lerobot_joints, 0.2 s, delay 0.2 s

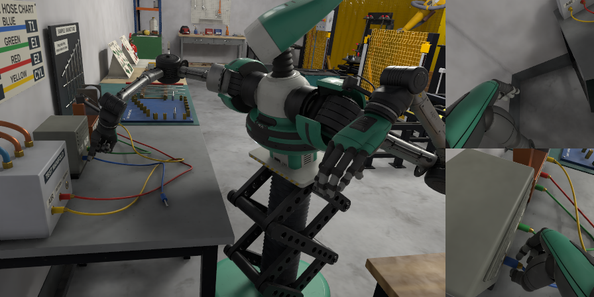R joints 114 53 -112 96 70 -88 168, 595 -329 53, 48 11 -87, -36 -88 -31, 7, tips 15 31 124, 16 63 125, 6 43 74, -10 40 66, -22 39 60. L joints 135 132 -74 143 102 -95 12, 261 402 232, 0 0 -100, -100 0 0, 96, tips 15 12 123, 21 -106 124, 4 -106 125, -13 -107 122, -28 -104 102. Torso joints 177. Base. Camera 775 761 520, -51 -78 -38, -85 53 5
{"right_j1.pos": 114.1, "right_j2.pos": 53.1, "right_j3.pos": -111.9, "right_j4.pos": 95.9, "right_j5.pos": 69.7, "right_j6.pos": -87.9, "right_j7.pos": 168.0, "right_grip.pos": 7, "right_thumb_x.pos": 15.3, "right_thumb_y.pos": 30.9, "right_thumb_z.pos": 124.0, "right_index_x.pos": 15.6, "right_index_y.pos": 62.9, "right_index_z.pos": 124.5, "right_middle_x.pos": 5.8, "right_middle_y.pos": 43.1, "right_middle_z.pos": 73.6, "right_ring_x.pos": -10.1, "right_ring_y.pos": 40.4, "right_ring_z.pos": 65.7, "right_little_x.pos": -21.6, "right_little_y.pos": 38.7, "right_little_z.pos": 59.6, "left_j1.pos": 134.7, "left_j2.pos": 131.6, "left_j3.pos": -73.7, "left_j4.pos": 143.0, "left_j5.pos": 102.2, "left_j6.pos": -95.5, "left_j7.pos": 12.4, "left_grip.pos": 100, "left_thumb_x.pos": 15.0, "left_thumb_y.pos": 12.0, "left_thumb_z.pos": 123.1, "left_index_x.pos": 21.1, "left_index_y.pos": -105.7, "left_index_z.pos": 124.2, "left_middle_x.pos": 4.0, "left_middle_y.pos": -106.2, "left_middle_z.pos": 125.3, "left_ring_x.pos": -12.6, "left_ring_y.pos": -106.9, "left_ring_z.pos": 121.5, "left_little_x.pos": -28.1, "left_little_y.pos": -104.4, "left_little_z.pos": 102.2, "t1.pos": 177.5, "forward.pos": 0.0, "left.pos": 0.0, "turn_left.pos": 0.0}

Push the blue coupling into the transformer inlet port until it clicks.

{"right_j1.pos": 114.4, "right_j2.pos": 54.0, "right_j3.pos": -111.7, "right_j4.pos": 97.8, "right_j5.pos": 69.6, "right_j6.pos": -88.7, "right_j7.pos": 168.8, "right_grip.pos": 8, "right_thumb_x.pos": 15.2, "right_thumb_y.pos": 29.5, "right_thumb_z.pos": 124.5, "right_index_x.pos": 14.6, "right_index_y.pos": 63.9, "right_index_z.pos": 125.2, "right_middle_x.pos": 5.8, "right_middle_y.pos": 43.1, "right_middle_z.pos": 74.6, "right_ring_x.pos": -10.1, "right_ring_y.pos": 40.7, "right_ring_z.pos": 66.0, "right_little_x.pos": -20.6, "right_little_y.pos": 38.6, "right_little_z.pos": 59.6, "left_j1.pos": 134.7, "left_j2.pos": 131.6, "left_j3.pos": -73.6, "left_j4.pos": 143.0, "left_j5.pos": 102.2, "left_j6.pos": -95.5, "left_j7.pos": 12.4, "left_grip.pos": 100, "left_thumb_x.pos": 15.0, "left_thumb_y.pos": 12.0, "left_thumb_z.pos": 123.1, "left_index_x.pos": 21.1, "left_index_y.pos": -105.6, "left_index_z.pos": 124.2, "left_middle_x.pos": 4.0, "left_middle_y.pos": -106.2, "left_middle_z.pos": 125.3, "left_ring_x.pos": -12.6, "left_ring_y.pos": -106.9, "left_ring_z.pos": 121.5, "left_little_x.pos": -28.1, "left_little_y.pos": -104.4, "left_little_z.pos": 102.2, "t1.pos": 177.5, "forward.pos": 0.1, "left.pos": -0.1, "turn_left.pos": 0.0}
